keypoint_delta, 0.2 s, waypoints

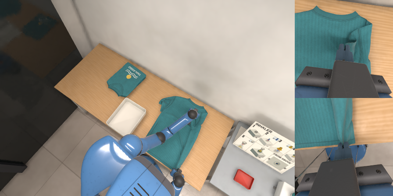R 220 1512 49, 5 95 32, 84 13 -53, 3. L 420 1483 536, 33 86 38, 76 0 -65, 3. Base. Camera 2388, 0 91 42, 100 0 0

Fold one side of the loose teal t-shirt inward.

R490506509500500496492499501 L477508520494502500501502494 B500500500
